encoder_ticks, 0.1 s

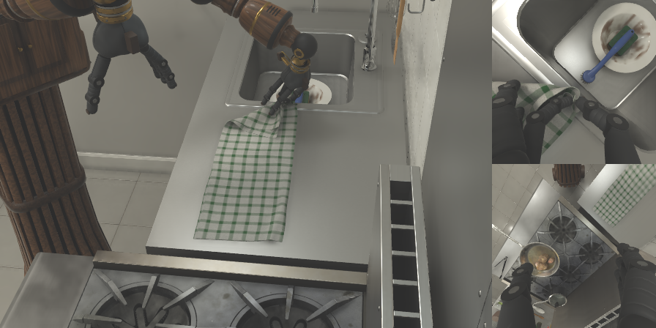R joints 110 -22 6 8 -115 -66, 666 29 583, 0 0 -100, 0 100 0, 126, tips 0 -75 145, 23 74 147, 0 74 147, -23 74 147. L joints -14 66 64 64 -83 -119, 261 735 43, -31 3 -95, 9 100 0, 2, tips 0 11 144, 23 -86 141, 0 -9 146, -23 -86 141. Torso joints 938. Camera 1598 -367 1225, -63 43 -64, 59 80 -4
3303,1795,2122,2143,737,1303,126,0,-75,145,23,74,147,0,74,147,-23,74,147,1894,2797,2773,2781,1105,698,2,0,11,144,23,-86,141,0,-9,146,-23,-86,141,938

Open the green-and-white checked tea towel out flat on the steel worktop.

3304,1795,2120,2143,738,1303,126,0,-75,145,23,74,147,0,74,147,-23,74,147,1893,2797,2773,2782,1106,699,29,0,25,145,23,-100,131,0,-23,147,-23,-100,131,938
